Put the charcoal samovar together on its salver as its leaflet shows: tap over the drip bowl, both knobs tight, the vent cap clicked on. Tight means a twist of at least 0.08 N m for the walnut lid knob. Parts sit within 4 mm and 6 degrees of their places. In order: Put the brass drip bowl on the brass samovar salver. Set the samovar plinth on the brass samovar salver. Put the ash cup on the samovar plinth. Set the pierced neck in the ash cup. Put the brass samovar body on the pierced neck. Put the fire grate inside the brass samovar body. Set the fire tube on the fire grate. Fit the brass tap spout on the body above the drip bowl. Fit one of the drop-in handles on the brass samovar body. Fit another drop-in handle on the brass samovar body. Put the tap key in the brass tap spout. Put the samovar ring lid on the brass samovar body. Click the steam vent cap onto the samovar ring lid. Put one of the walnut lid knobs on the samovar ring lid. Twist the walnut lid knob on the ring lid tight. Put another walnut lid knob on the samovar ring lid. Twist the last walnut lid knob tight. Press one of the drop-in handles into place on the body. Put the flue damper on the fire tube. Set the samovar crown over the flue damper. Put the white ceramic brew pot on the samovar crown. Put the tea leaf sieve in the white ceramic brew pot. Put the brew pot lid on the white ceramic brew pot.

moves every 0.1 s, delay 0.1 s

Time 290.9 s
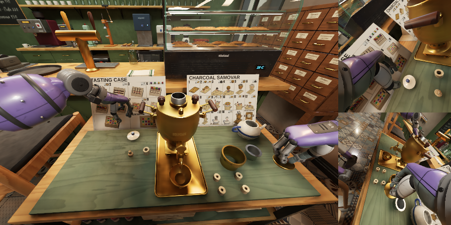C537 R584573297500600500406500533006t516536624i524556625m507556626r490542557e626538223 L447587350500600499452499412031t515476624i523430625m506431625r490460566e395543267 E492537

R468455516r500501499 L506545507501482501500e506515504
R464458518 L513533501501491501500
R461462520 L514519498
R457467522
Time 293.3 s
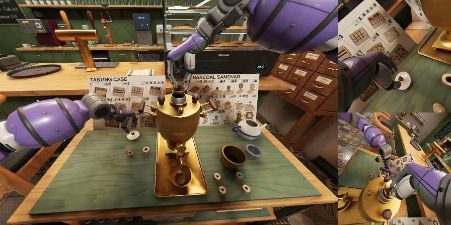C537 R507537336500600500406500533006t516535624i524556625m506556626r490543556e589512291 L451602351500600500467500406031t515476624i523430625m506431625r490460566e397548268 E492537

hold
hold
R501505500502500501500
R501511500503500503500
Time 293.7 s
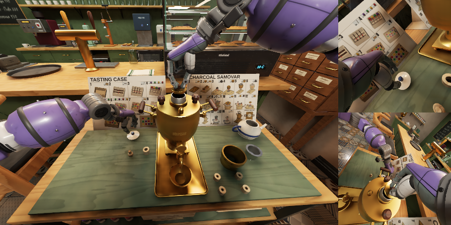C537 R507538336500600501406500533006t516535625i524556625m507556626r490543556e589512291 L451602351500600500467500406031t515476624i523430625m506431625r490460566e398548268 E492537

R501514500
R500512500501500501500
R500507500
hold
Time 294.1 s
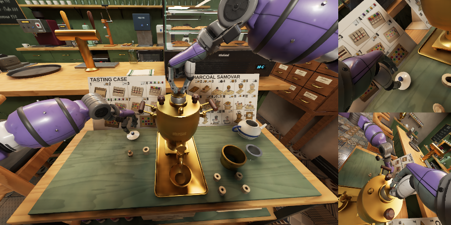C537 R507542336498600503406497533006t516535625i524556625m507556626r490543556e591515290 L451602351500600500467500406031t515476624i523430625m506431625r490460566e398548268 E492537

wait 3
Rt500504499i500498500m500497499
Rt500499500i500499500m500499500
Ri500501500m500501500
Rt500499500i500502500m500502500
R500501500t500498500i500503500m500503500
Rt500497500i500503500m500503500
